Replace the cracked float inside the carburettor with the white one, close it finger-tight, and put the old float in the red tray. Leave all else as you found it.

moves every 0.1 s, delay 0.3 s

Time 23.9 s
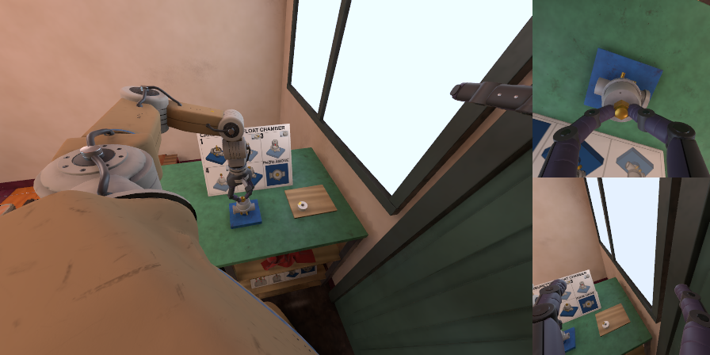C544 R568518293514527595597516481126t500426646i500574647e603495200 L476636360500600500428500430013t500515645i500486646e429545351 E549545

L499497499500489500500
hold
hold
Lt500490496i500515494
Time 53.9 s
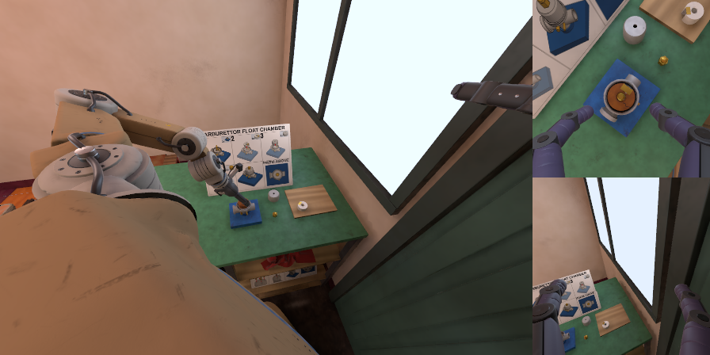C544 R568518293514527595597516481126t500426646i500574647e603495200 L473632357524593529577500436067t500542646i500459647e407541337 E549545

L505518505t500496500i500506500
L505518504t500486498i500519497
L504515503t500503501i500494501
L503510502
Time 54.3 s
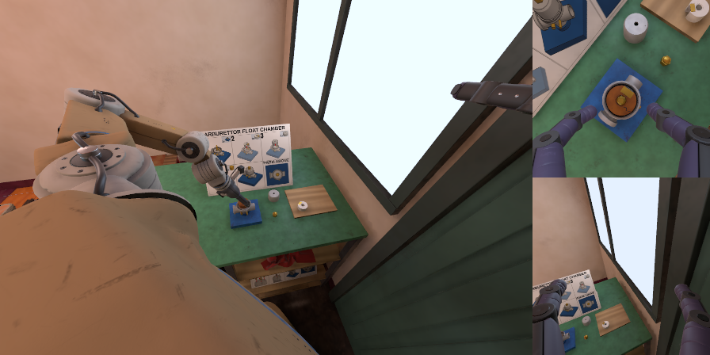C544 R568518293514527595597516481126t500426646i500574647e603495200 L474638358524593528577500436050t500535645i500468646e410542340 E549545

L502504501t500507501i500489501
hold
Li500498500
hold
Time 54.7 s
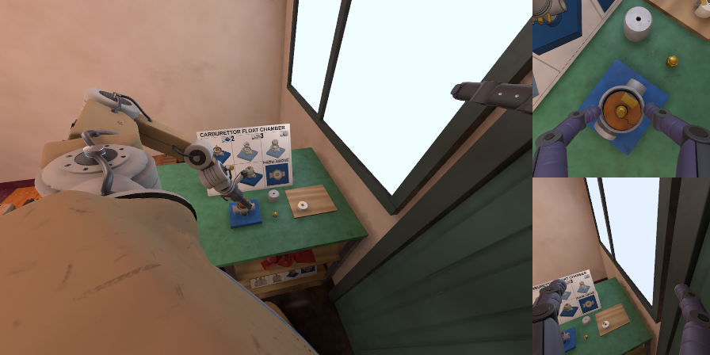C544 R568518293514527595597516481126t500426646i500574647e603495200 L476643360524593529577500436056t500537646i500464647e414544343 E549545

Lt500495500i500505500
hold
Lt500495500i500505500
Lt500495500i500505500
Lt500495500i500505500
Lt500495500i500505500
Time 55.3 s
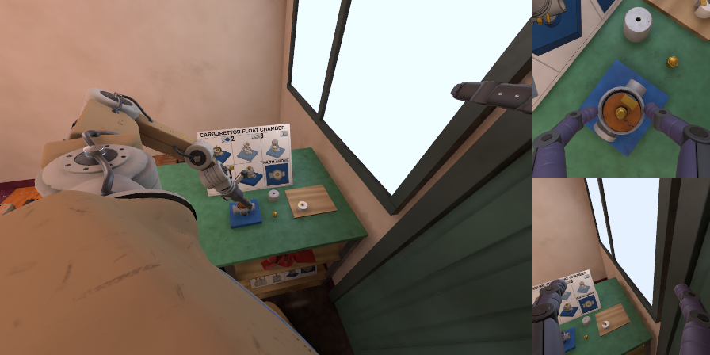C544 R568518293514527595597516481126t500426646i500574647e603495200 L476643360524593529577500436051t500533646i500466647e414544343 E549545

Lt500495500i500505500
Lt500498500i500499500
Lt500495498i500507498
L499499499t500490497i500515496
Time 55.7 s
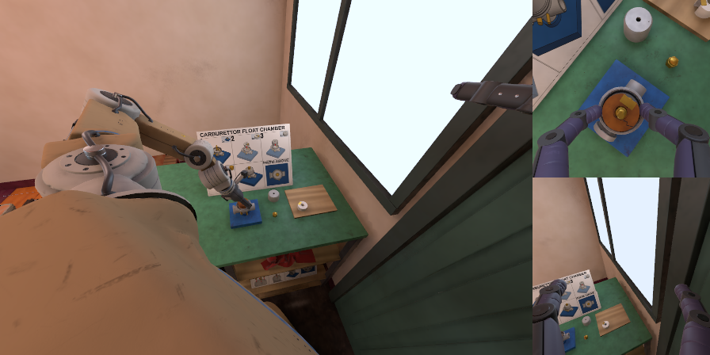C544 R568518293514527595597516481126t500426646i500574647e603495200 L476643360524593529577500436040t500528646i500471647e414544343 E549545

L499497499t500486496i500521494
L499488498
L500478498t500486496
L500472498
L503470497t500486496
L514473491500501501500
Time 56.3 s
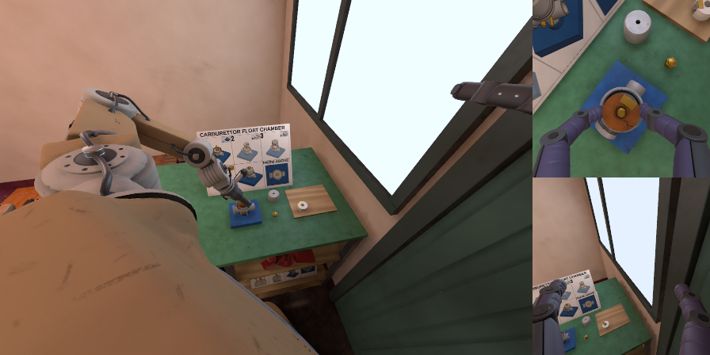C544 R568518293514527595597516481126t500426646i500574647e603495200 L476639360524593529577500436037t500527646i500473646e411543341 E549545

L527478484500502501500
L540490477500503501500e549498531
L546504473500503501500e567499533
L547512472500503501500e574503528
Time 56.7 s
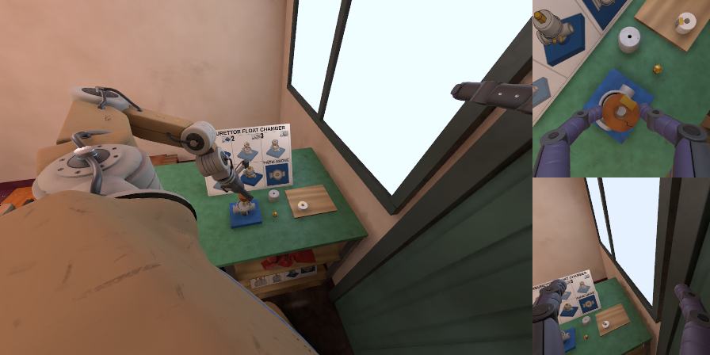C544 R568518293514527595597516481126t500426646i500574647e603495200 L482628357525593528576500435037t500527646i500473646e415542344 E549545

L545518471500503500500e573510517
L543526472500504499500e566517508
L537532475
L528538481500502500500
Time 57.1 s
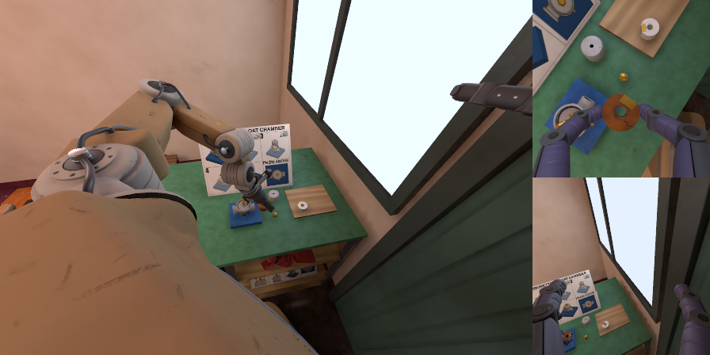C544 R568518293515527595597516481126t500426646i500574647e603495200 L504635344526593527572500431037t500527646i500473646e445543355 E549545

L521541486500502500500
L512538491
L505532496500501499500
L501523498
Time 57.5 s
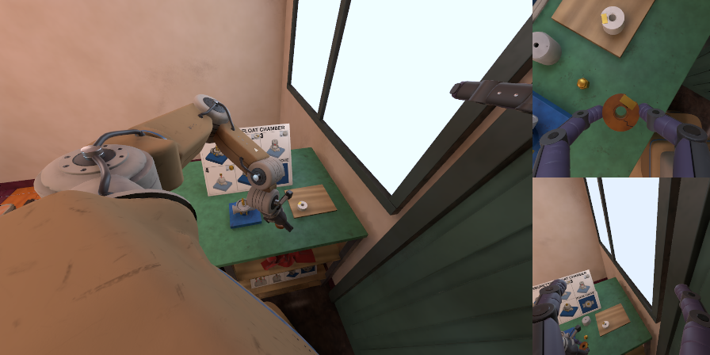C544 R568518293514527595597516481126t500426646i500574647e602495200 L516652337526593526570501429037t500527646i500473646e464555353 E549545

L499515500
L499508500
hold
L499499499
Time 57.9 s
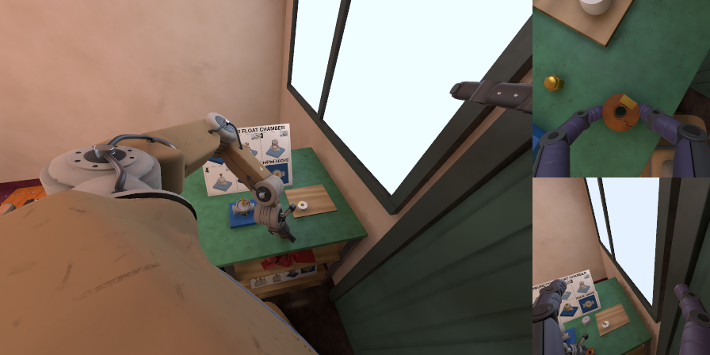C544 R568518293514527595597516481126t500426646i500574647e602495200 L517661336526593526570501428037t500527646i500473646e466562351 E549545

hold
Lt500489497i500515496
Lt500496499i500505499
Lt500501500i500499500
Lt500503500i500497500
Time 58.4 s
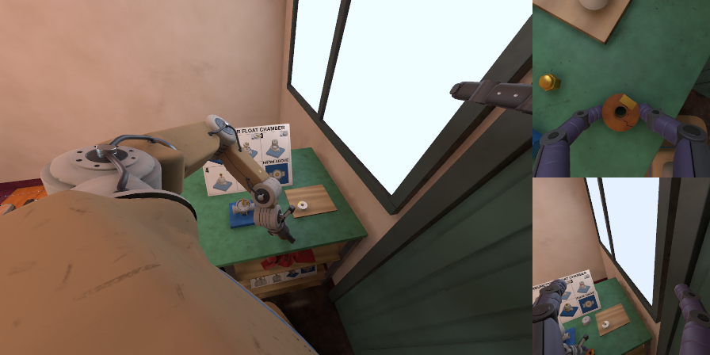C544 R568518293514527595597516481126t500426646i500574647e602495200 L517662336527593526569500428040t500528646i500471646e465563351 E549545

Lt500505500i500495500
Lt500509500i500492500
Li500494500
Lt500505500
L499496499t500501500
L497486497
L496476496499497499500
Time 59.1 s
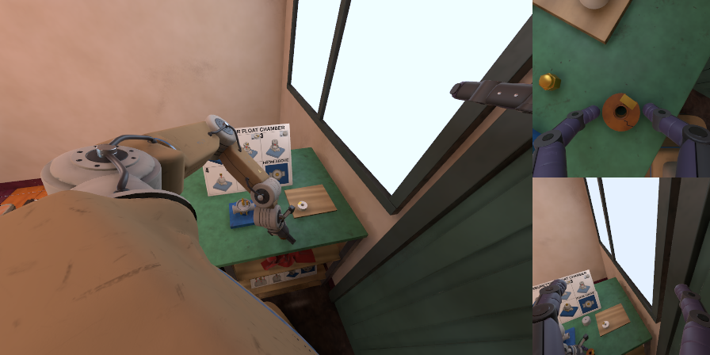C544 R568518293514527595597516481126t500426646i500574647e602495200 L517662336527593526569500428055t500536646i500465646e465563351 E549545

L501470501494484498500
L507471510489471497500e506481504
L512477517486462496500
L515483521485458496500
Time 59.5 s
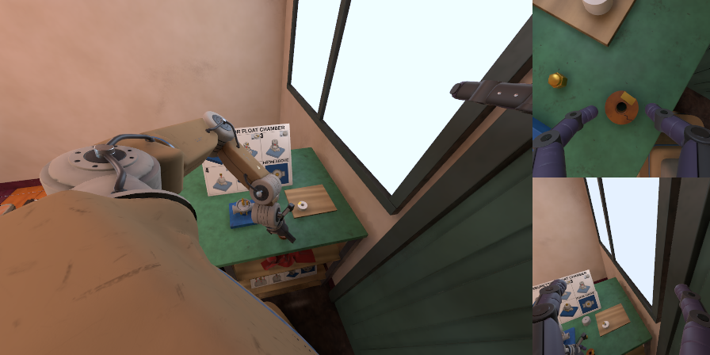C544 R568518293514527595597516481126t500426646i500574647e602495200 L515655336527593525573498431056t500537646i500464646e464559353 E549545

L516488522486456497500
L517491522487456498500
L518494522488456499500
L518495522489456499500
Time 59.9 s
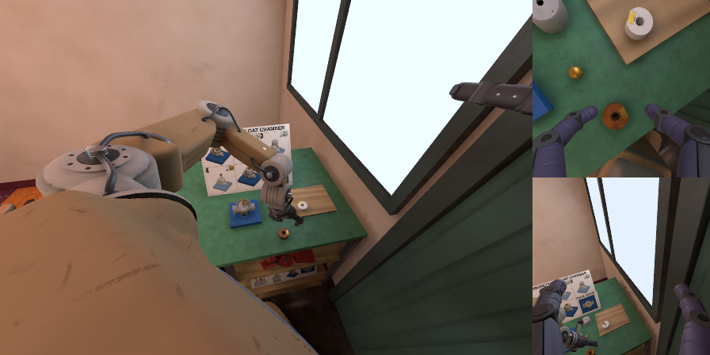C544 R568518293514527595597516481126t500426646i500574647e602495200 L521647344520596519597483484056t500537646i500464646e466554354 E549545

L518495523490455500500
L518496524491455500500
L518498523492455501500
L516500522493457502500
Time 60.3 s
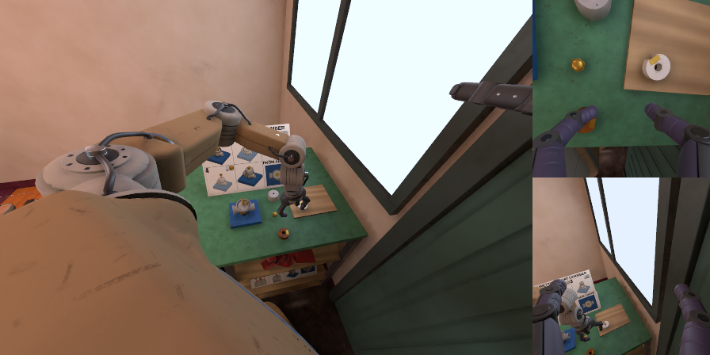C544 R568518293515527595597516481126t500426646i500574647e602495200 L528645354511599511585484551056t500537646i500464646e473554352 E549545

L515502519495461503500
L512505516496467503500
L508508511498476503500e547504467
L504511507500484502500e540508465
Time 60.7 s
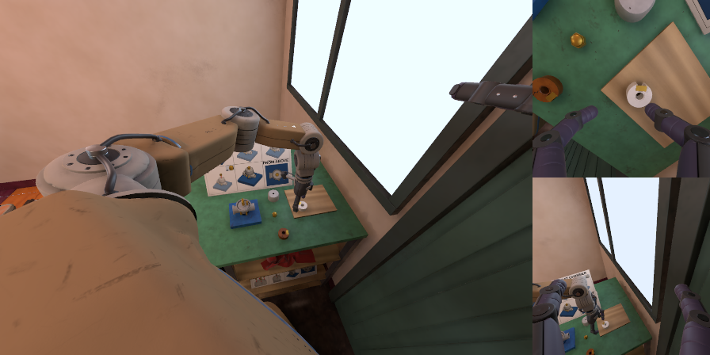C544 R568518293515527595597516481126t500426646i500574647e602495200 L535645364504600503535496594056t500537646i500464646e488555345 E549545

L503504506501492500500e526508474
hold
hold
L497499499501500500500
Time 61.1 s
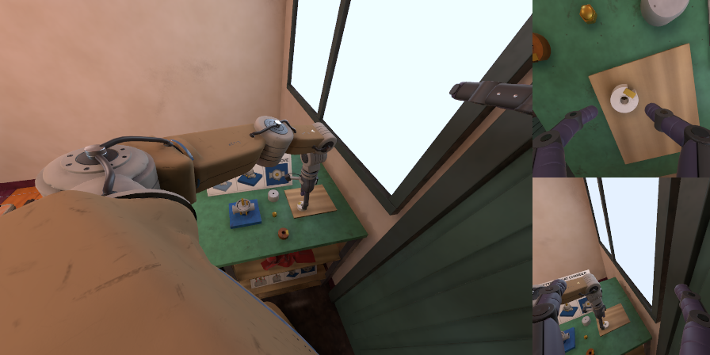C544 R568518293515527595597516481126t500426646i500574647e602495200 L539650369500600499502501600056t500537646i500464646e504558333 E549545

hold
L498498497
hold
L498506497
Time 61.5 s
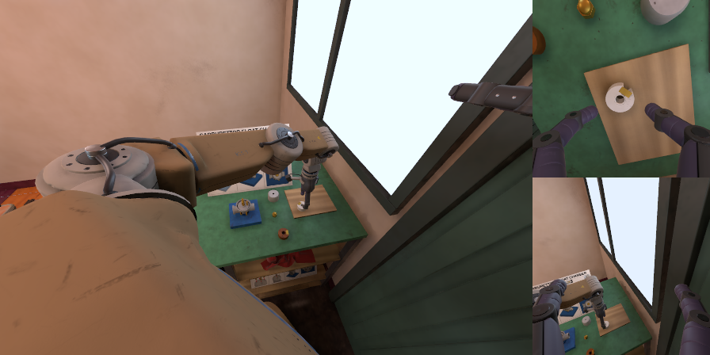C544 R568518293514527595597516481126t500426646i500574647e602495200 L539650370500600500502500600056t500537646i500464646e505559332 E549545

L497517497
L498520496
L498518497
L498511498
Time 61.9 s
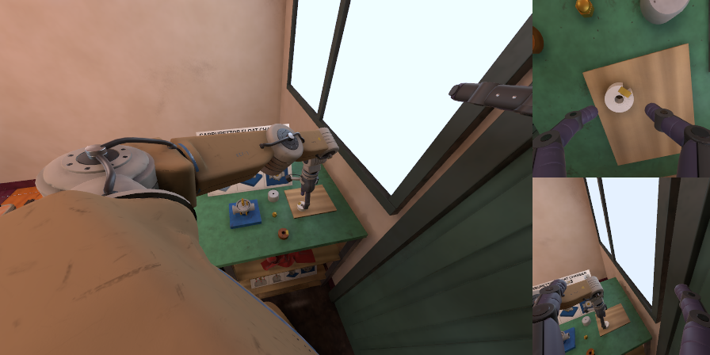C544 R568518293514527595597516481126t500426646i500574647e602495200 L539653369500600500502500600056t500537646i500464646e505561331 E549545

hold
hold
hold
L498498498
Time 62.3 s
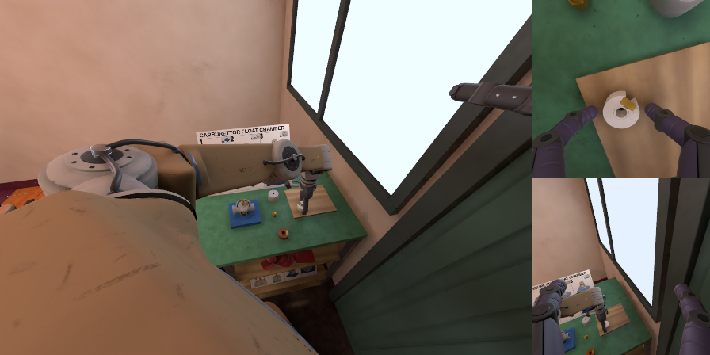C544 R568518293514527595597516481126t500426646i500574647e602495200 L539660369500600499502501600056t500537646i500464646e505566329 E549545

hold
Lt500495500i500505500
hold
Lt500495500
Lt500495500i500504500
Lt500495500i500505500
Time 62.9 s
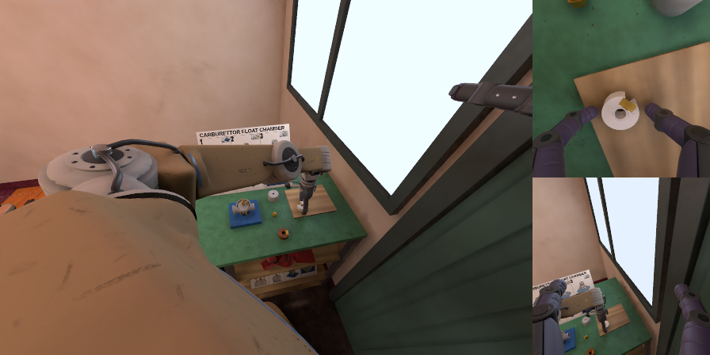C544 R568518293514527595597516481126t500426646i500574647e602495200 L539660369500600500502500600052t500534646i500466646e505566329 E549545

Lt500495500
Lt500495500i500504500
Lt500497499i500504499
Lt500493498i500512497
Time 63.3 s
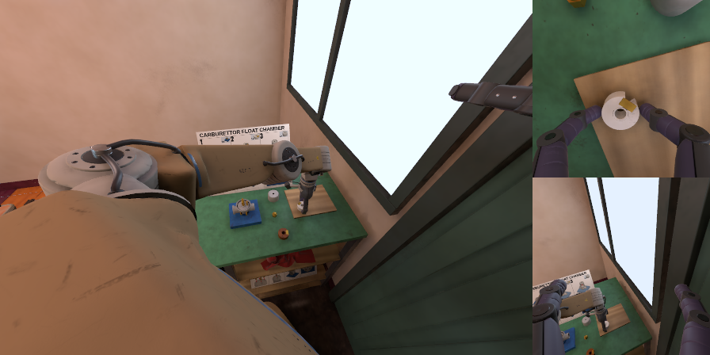C544 R568518293514527595597516481126t500426646i500574647e602495200 L539660369500600500502500600041t500529646i500471646e505566329 E549545

Lt500488496i500519494
L498494498501501500500t500487496i500520494
L497482498t500487496
L492472496500503501500e491476522
L487466494499509501500e472467539
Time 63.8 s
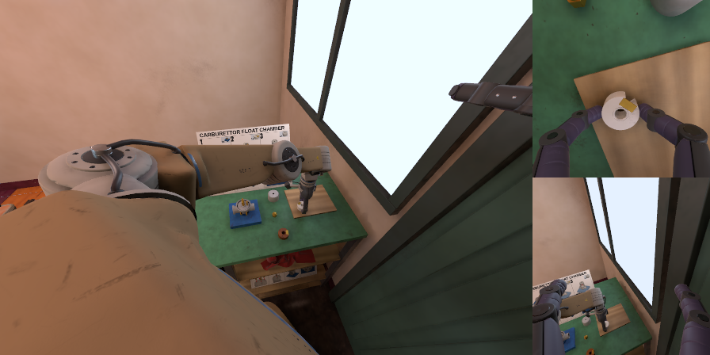C544 R568518293514527595597516481126t500426646i500574647e602495200 L539660369500600500502500600038t500527646i500472646e505565329 E549545

L484460495499515500500e462467540
L476460495499523500500
L465463493499535500500
L455467492499544501500
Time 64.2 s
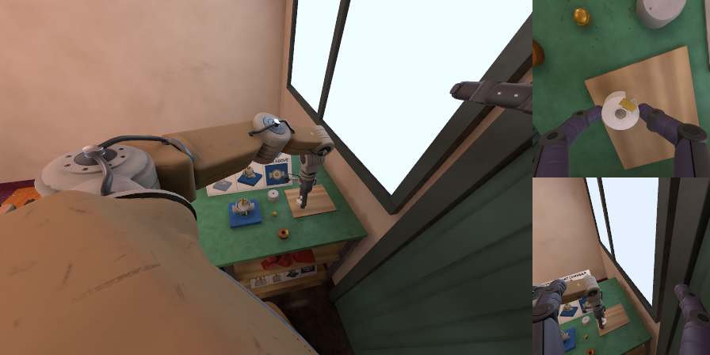C545 R568518293514527595597516481126t500426646i500574647e602495200 L536646368500600501515499599037t500526646i500473646e493552343 E549545

L451474492499548501500
L451482492499549501500
L451487492499549501500
L450489491499550501500
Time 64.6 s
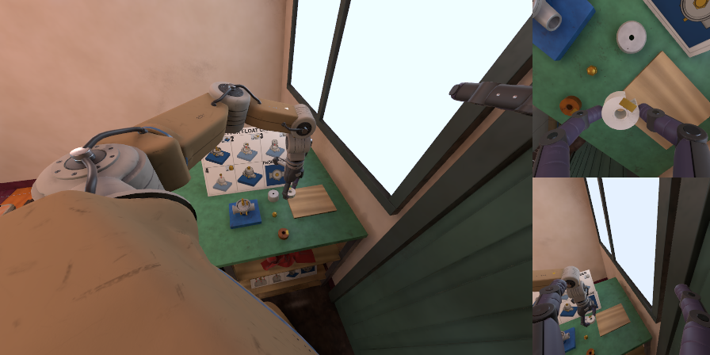C544 R568518293514527595597516481126t500426646i500574647e602495200 L519632366500600501569499572037t500526646i500473646e471541354 E549545

L451491491499550501500
L453493492499548501500e459492496
L455496493499546501500
L459499493500542501500
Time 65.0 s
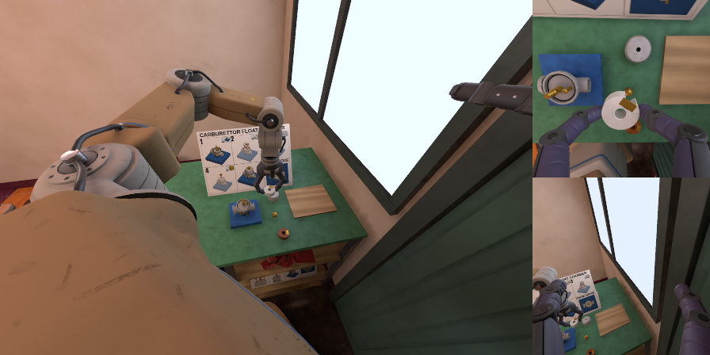C545 R568518293514527595597516481126t500426646i500574647e603495200 L498628363501600501600499505037t500526646i500473646e449537356 E549545

L466503494500534501500
L474507495499526501500
L484511496499517501500
L492510498500509501500
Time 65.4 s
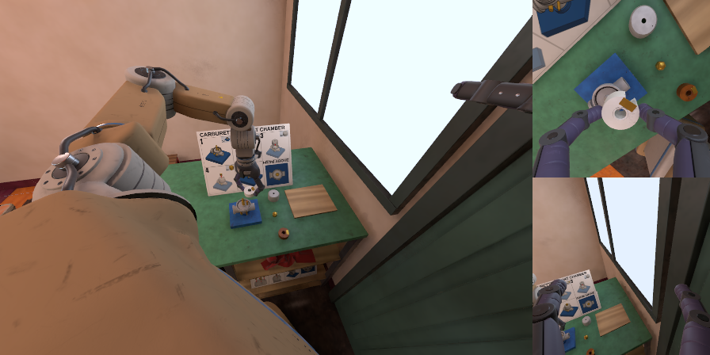C544 R568517293514527595597516481126t500426646i500574647e603495200 L480628361500600501584500447037t500526646i500473646e433536352 E549545

L497505498
L499500498
hold
hold
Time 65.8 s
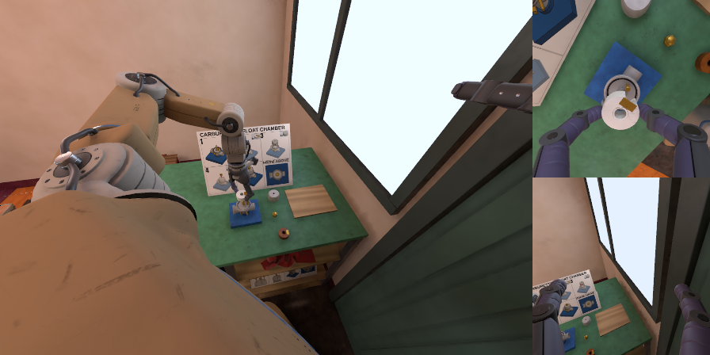C545 R568518293514527595597516481126t500426646i500574647e603495200 L476632360499600500574501433037t500526646i500473646e430538351 E549545

hold
L501499499500499499500
L502501498
L501503498500499500500
L500504499
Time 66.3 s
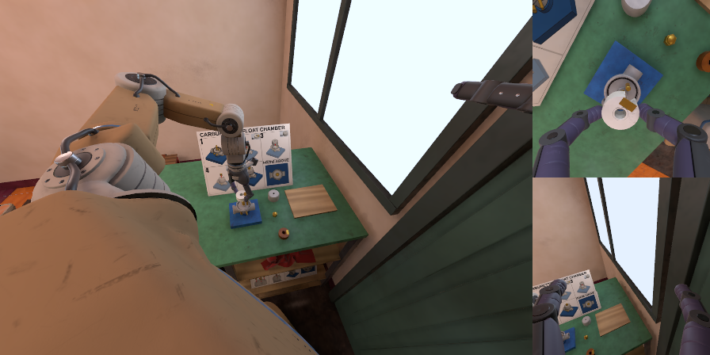C544 R568517293514527595597516481126t500426646i500574647e603495200 L476632360500600500575500434037t500526646i500473646e430538351 E549545

L500504499
L500503499
L500503499
L500504498
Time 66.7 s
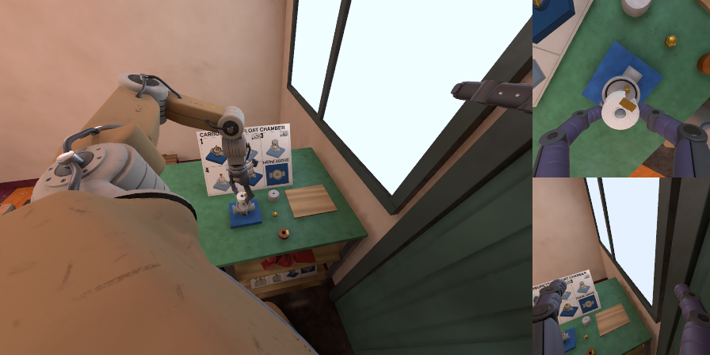C544 R568518293514527595597516481126t500426646i500574647e603495200 L476634360500600500575500434037t500526646i500473646e431539352 E549545

L500504498
L500503499
L500504499
L499504499
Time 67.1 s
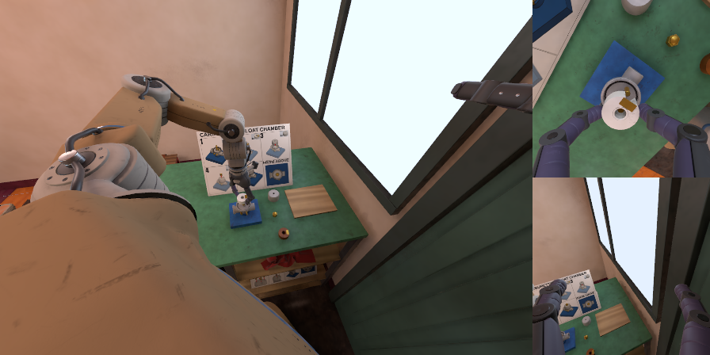C544 R568517293514527595597516481126t500426646i500574647e603495200 L476637360500600500575500434037t500526646i500473646e431539352 E549545

L499503498
L500503498
L500504499
L500504499
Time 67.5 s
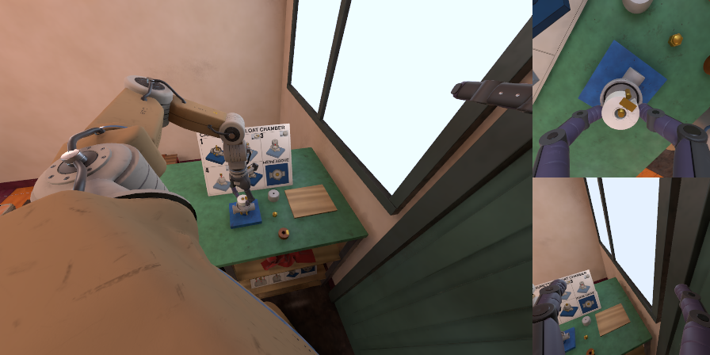C544 R568518293514527595597516481126t500426646i500574647e603495200 L476639360500600500575500434037t500526646i500473646e432540352 E549545

L500504498
L500503499
L499503499
L499503498
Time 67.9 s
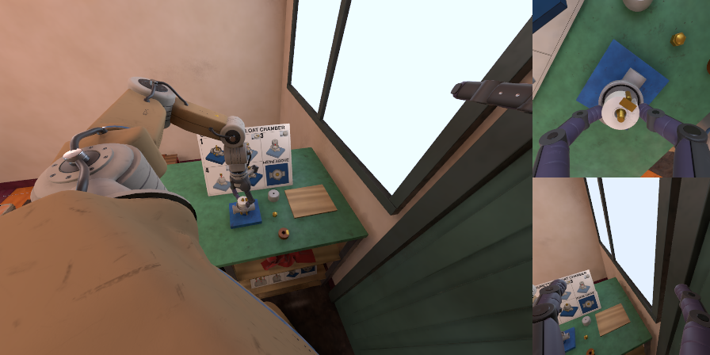C544 R568518293514527595597516481126t500426646i500574647e603495200 L476642360500600500575500434037t500526646i500473646e433541352 E549545

hold
L500499499
hold
hold
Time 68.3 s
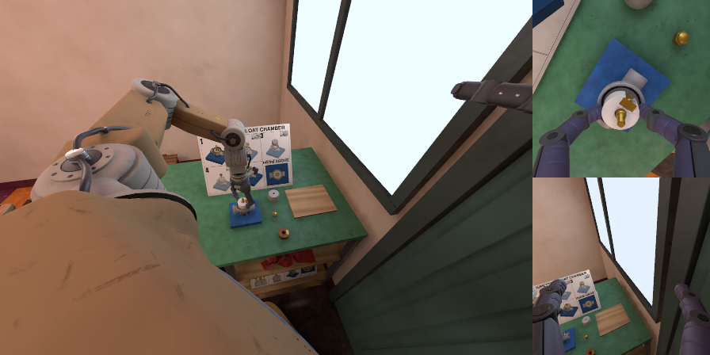C544 R568518293514527595597516481126t500426646i500574647e603495200 L476643360500600500575500434037t500526646i500473646e433542352 E549545

Lt500493498i500511498
Lt500499500i500501500
Lt500502500i500498500
Lt500504500i500496500
Lt500510500i500491500
Lt500514500i500487500
Lt500510500i500490500
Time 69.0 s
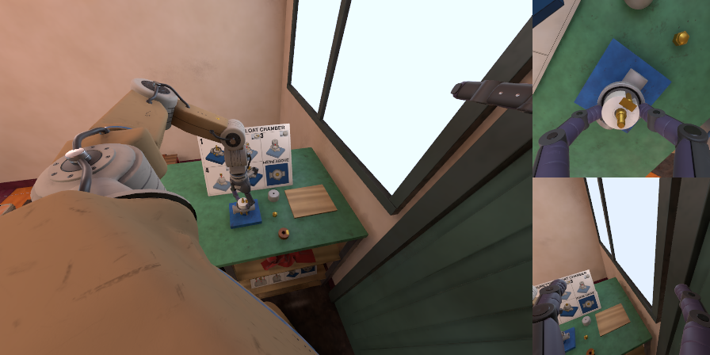C544 R568517293514527595597516481126t500426646i500574647e603495200 L476643360500600500575500434041t500528646i500471646e433542352 E549545

Li500495500
hold
hold
L501492499501500500500
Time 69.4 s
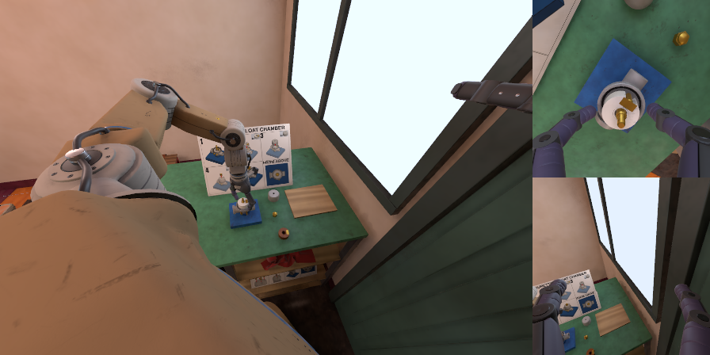C544 R568518293514527595597516481126t500426646i500574647e603495200 L476643360500600500575500434065t500541646i500459646e433542352 E549545

L502480500
L511475505504497498500
L529481515510493494500
L542493523514490491500
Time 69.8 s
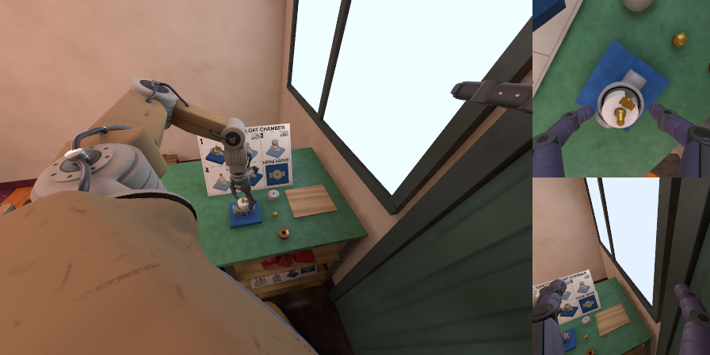C545 R568518293514527595597516481126t500426646i500574647e603495200 L476640360500600501575501434065t500541646i500459646e432540352 E549545

L548504526515489490500
L545513526514490490500
L537520522512492491500
L527524517509495493500e524515502
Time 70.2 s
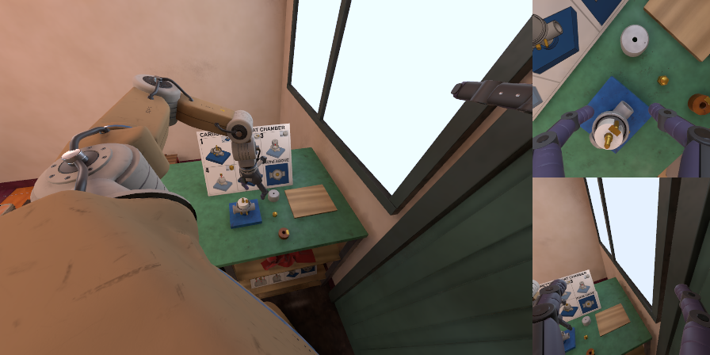C544 R568518293514527595597516481126t500426646i500574647e603495200 L493637371510598519584502445065t500541646i500459646e440541354 E549545

L514523511505498495500e517513500
L506518506503499497500
L502508502
L500501499
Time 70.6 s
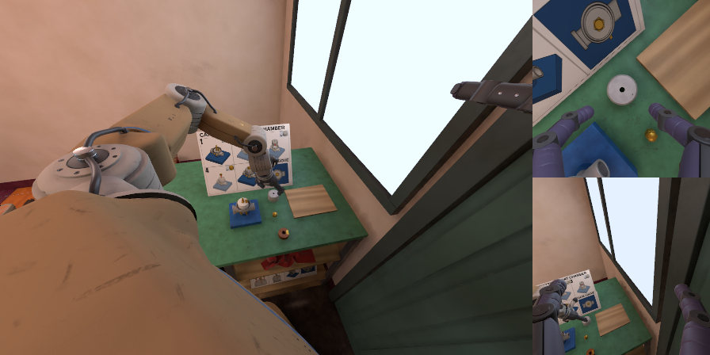C545 R568518293514527595597516481126t500426646i500574647e602495200 L505647379517593532588500453065t500541646i500459646e450547355 E549545

hold
hold
L500506502
L501513505
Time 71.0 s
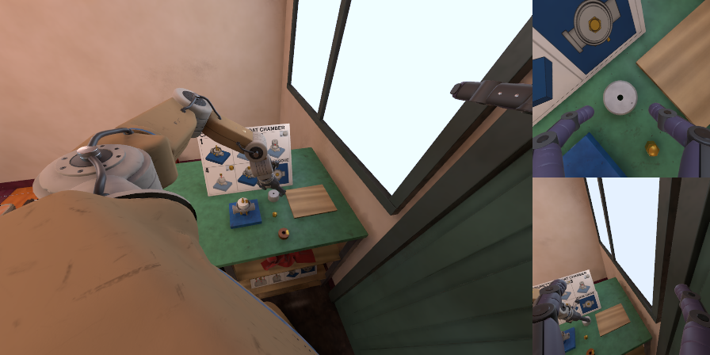C544 R568518293514527595597516481126t500426646i500574647e603495200 L506649380518593533588500453065t500541646i500459646e451548355 E549545

L503517505
L503517505
L503513504
L502509503
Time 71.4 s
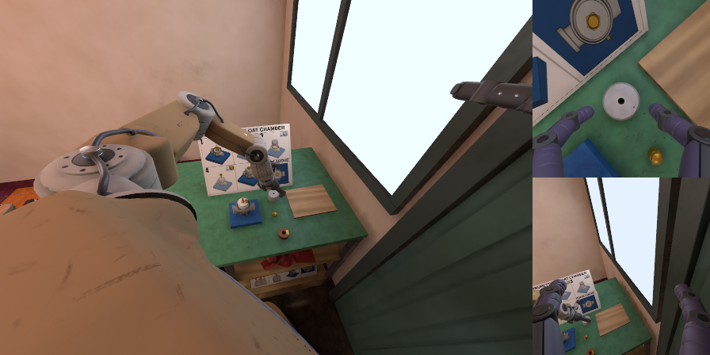C544 R568518293514527595597516481126t500426646i500574647e603495200 L507654382518593533588500453065t500541646i500459646e453551355 E549545

L501505501
hold
hold
hold
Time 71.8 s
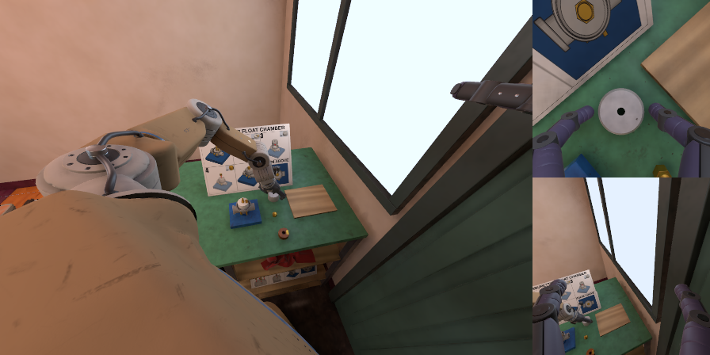C545 R568518293514527595597516481126t500426646i500574647e603495200 L508660384518593533588500453065t500541646i500459646e456554354 E549545

Lt500495500i500505500
hold
Lt500495500i500505500
Lt500495500i500505500
Lt500495500i500505500
Lt500495500i500505500
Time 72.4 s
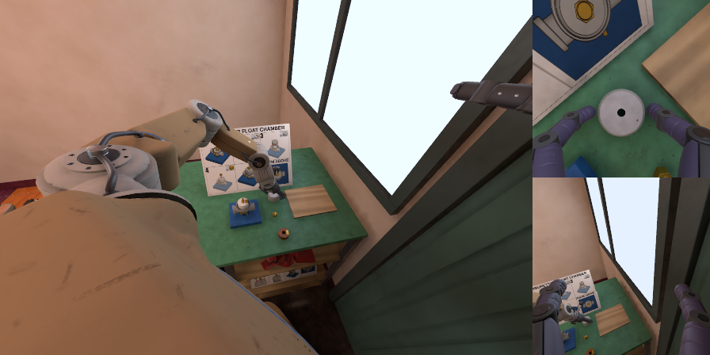C544 R568518293514527595597516481126t500426646i500574647e603495200 L508660384518593533588500453058t500537646i500463646e456554354 E549545

Lt500501500i500501500
Lt500492499i500513498
Lt500482496i500526493
Lt500474492i500536487
L499491498
L499477498t500474491i500536486
L496463496500501500500t500475492
L489452491500502501500
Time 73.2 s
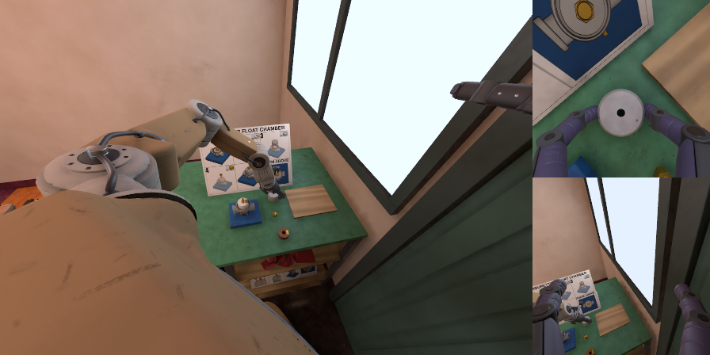C545 R568518293514527595597516481126t500426646i500574647e603495200 L507659384518593533588500453047t500532646i500468646e455554354 E549545

L480450485500503501500
L471454478500505500500
L463464472499507500500
L457473468499508501500
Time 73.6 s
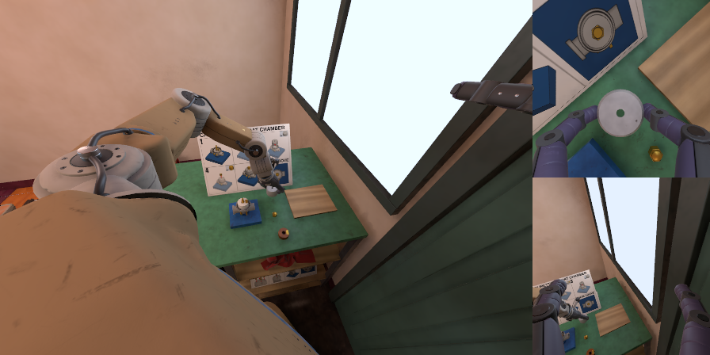C545 R568518293514527595597516481126t500426646i500574647e602495200 L503640380519592533587500451047t500531646i500468646e444544355 E549545

L456482467500508501500
L459489469500508501500
L467499474499507501500
L479510484499504500500
